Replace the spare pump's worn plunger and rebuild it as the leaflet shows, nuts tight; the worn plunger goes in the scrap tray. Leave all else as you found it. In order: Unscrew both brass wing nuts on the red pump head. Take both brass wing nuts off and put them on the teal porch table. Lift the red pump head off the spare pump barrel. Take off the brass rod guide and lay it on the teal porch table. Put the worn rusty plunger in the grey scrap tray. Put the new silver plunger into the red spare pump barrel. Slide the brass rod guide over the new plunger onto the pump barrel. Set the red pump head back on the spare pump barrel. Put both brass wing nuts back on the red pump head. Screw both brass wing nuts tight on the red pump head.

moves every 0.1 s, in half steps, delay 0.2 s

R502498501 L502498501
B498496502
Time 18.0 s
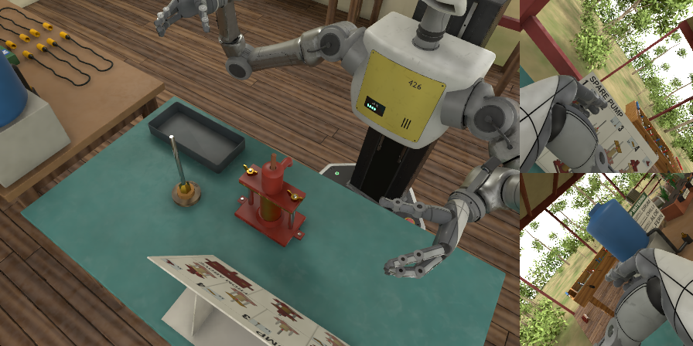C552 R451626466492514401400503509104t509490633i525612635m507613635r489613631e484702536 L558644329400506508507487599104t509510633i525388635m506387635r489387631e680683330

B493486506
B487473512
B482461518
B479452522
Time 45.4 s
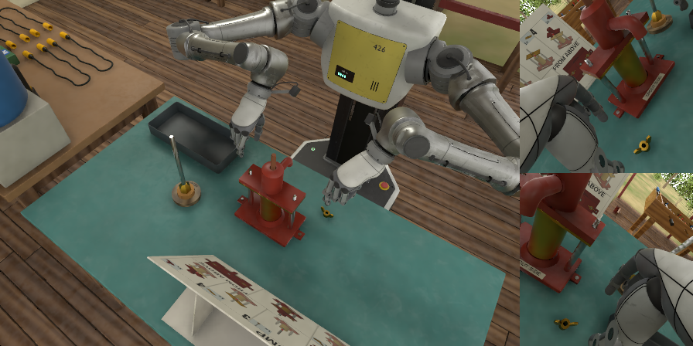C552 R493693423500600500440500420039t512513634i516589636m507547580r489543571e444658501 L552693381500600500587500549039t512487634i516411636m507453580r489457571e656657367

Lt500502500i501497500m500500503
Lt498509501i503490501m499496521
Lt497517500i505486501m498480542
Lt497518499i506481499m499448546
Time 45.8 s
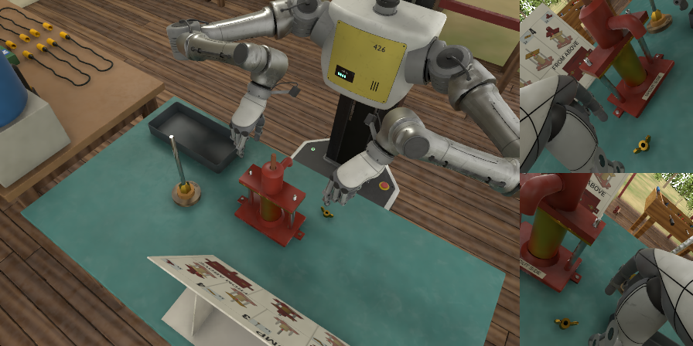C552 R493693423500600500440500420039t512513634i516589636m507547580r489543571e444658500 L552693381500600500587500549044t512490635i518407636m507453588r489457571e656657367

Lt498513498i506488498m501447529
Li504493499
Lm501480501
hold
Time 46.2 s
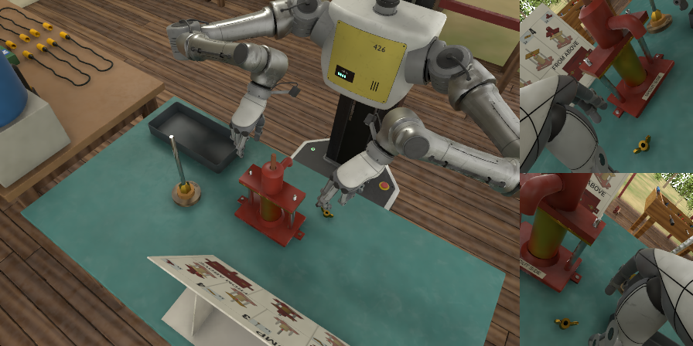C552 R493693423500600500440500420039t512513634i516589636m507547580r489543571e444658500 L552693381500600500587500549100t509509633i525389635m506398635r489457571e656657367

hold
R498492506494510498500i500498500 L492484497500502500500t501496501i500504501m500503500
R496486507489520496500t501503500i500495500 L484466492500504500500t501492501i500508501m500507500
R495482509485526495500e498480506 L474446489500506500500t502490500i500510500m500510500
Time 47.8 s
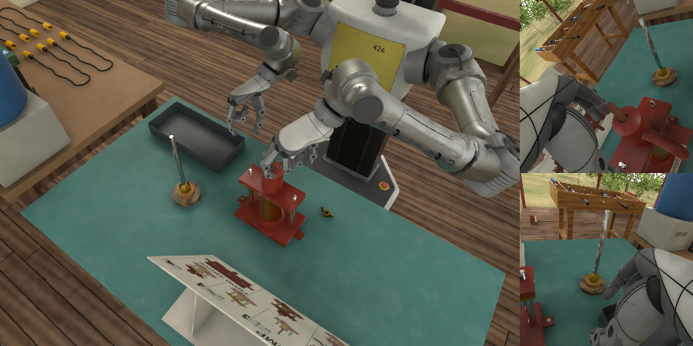C552 R489679426498590457402490485028t514520634i516581635m507547580r489543571e447627500 L513659380501600500593499537077t511495634i526402635m506402635r489457571e613641366

R500478506483534494500e523450482 L487544506
R502478507483534494500e525450481 L501542503
R501480504483532494500e524452485 L504534501
R501482504485526495500e523458489 L502518501
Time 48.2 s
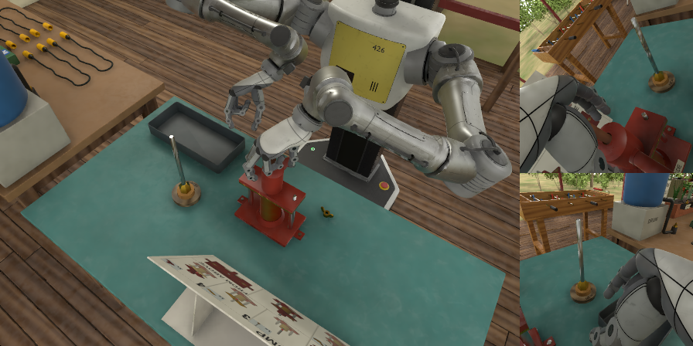C552 R488674427488582444401496514027t514520635i516581635m507547580r489543571e452616497 L508669382500600500593500537077t511495634i526402635m506402635r489457571e609645367

R500486506489520496500e520466492
R501492504494512498500e510482495
R501496503
hold
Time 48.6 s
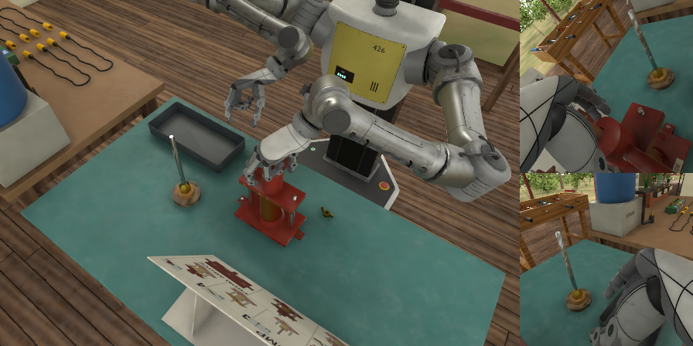C552 R488671427483578440404500527027t514520635i516581635m507547580r489543571e457608496 L508670382500600500593500537077t511495634i526402635m506402635r489457571e610646367

hold
Lt500497500i500503500m500502500
L503498503500502500500t501494500i500506500m500505500
Lt501494500i500506500
Lt501495500i500506500m500505500
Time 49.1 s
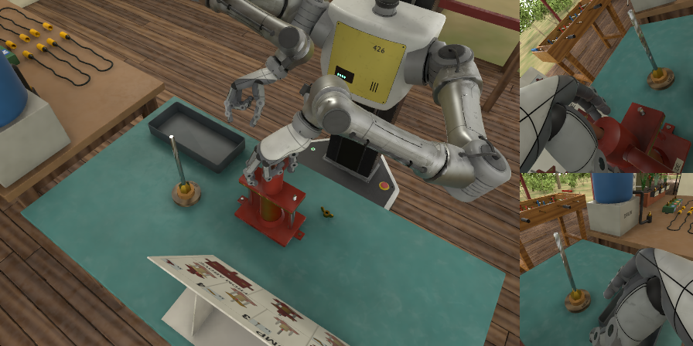C552 R488671427483579440404500527027t514520635i516581635m507547580r489543571e457608496 L508670382500600500593500537074t511494634i526404635m506403635r489457571e610646367

Lt501495500i500506500m500505500
Lt501495500i500505500m500505500
Lt501496500i500505500m500505500
Lt501496500i500505500m500505500
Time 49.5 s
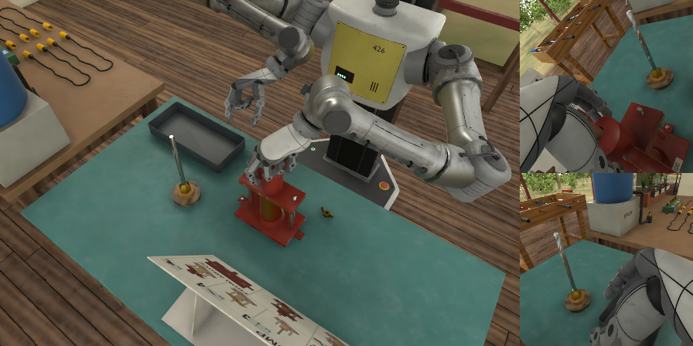C552 R488671427483579441404500527027t514520635i516581635m507547580r489543571e457608496 L508670382500600500593500536059t512487634i525412635m506410635r489457571e610647367

Lt501496500i500505500m500505500
Li500505500m501505500
Lt501497500i500505500m501505500
Lt500501500i500499500m500505500
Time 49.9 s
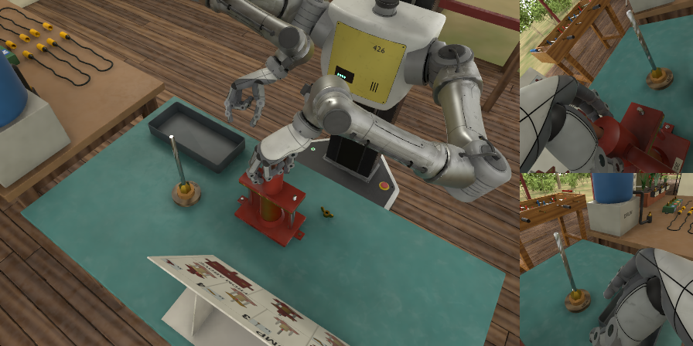C552 R488671427483579441404500527027t514520635i516581635m507547580r489543571e457608496 L508670382500600500593500536049t513482634i526418635m506416635r489457571e610647367

Lt500494500i500503500m500503499
Lt501480497i499509498m499508497r500500498
Lt503467492i498516497m499514495r500500497
Lt503465490i498517496m499516495r500500497
Lt503464489i498519495m500518494r500500497
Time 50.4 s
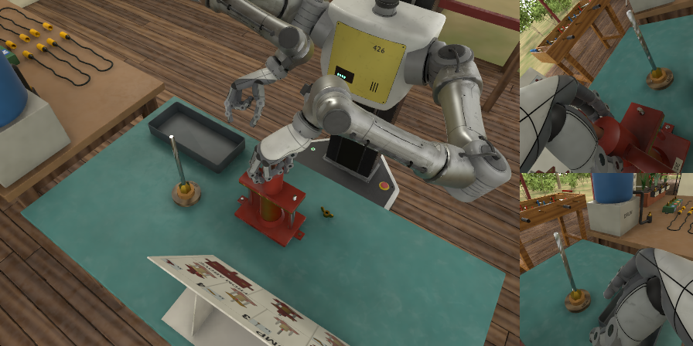C552 R488671427483579441404500527027t514520635i516581635m507547580r489543571e457608496 L508670382500600500593500536044t514480634i526420635m506419635r489457570e610647367

Lt503465489r500500497
Lt503465490i498519496r500500497
Lt503465490r500499497
Lt503465489r500499497
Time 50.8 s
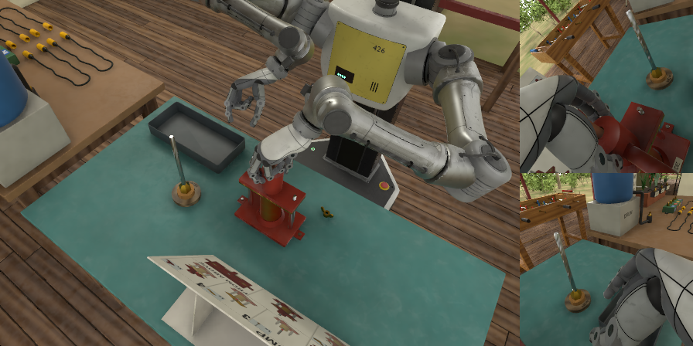C552 R488671427483579441404500527027t514520635i516581635m507547580r489543571e457608496 L508670382500600500593500536043t514479634i526420635m507420635r489457566e610647367

L499496502t503465489r500499497
L501484503t503465489
L501472503t503464489m499517495r500499498
L501458503t503464489r500498499
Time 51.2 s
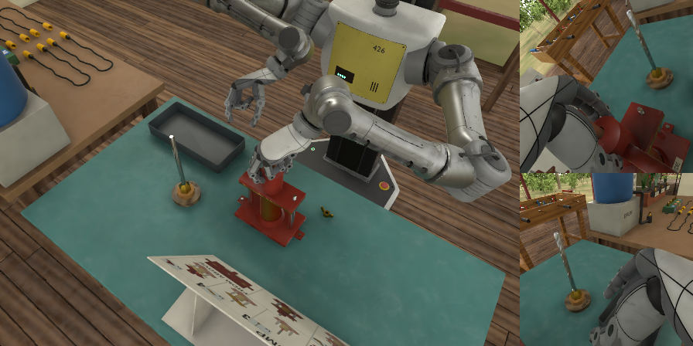C552 R488671427483579441404500527027t514520635i516581635m507547580r489543571e457608496 L508670382500600500593500536043t514480634i526421635m507420635r489455562e610646367

L501448503t503464489
L501426503t503464489
L502414501t503464489m500517494
L501406503t503464489
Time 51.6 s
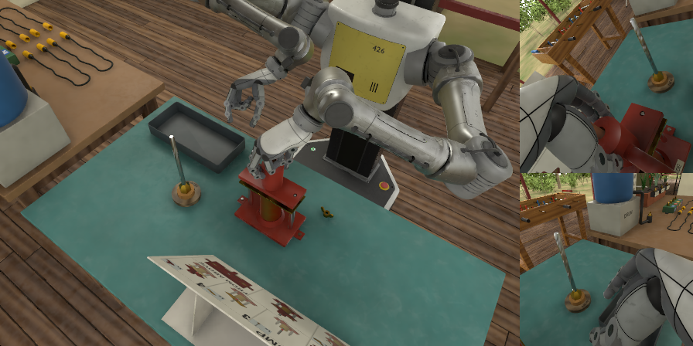C552 R488671427483579441404500527027t514520635i516581635m507547580r489543571e457608496 L508663382500600500593500536043t514480634i526421636m506420635r489453560e609641367

L503406503t503464489
L503402503t503464489
L506404502500498500500t503464489
L524418491500494500500t503464489
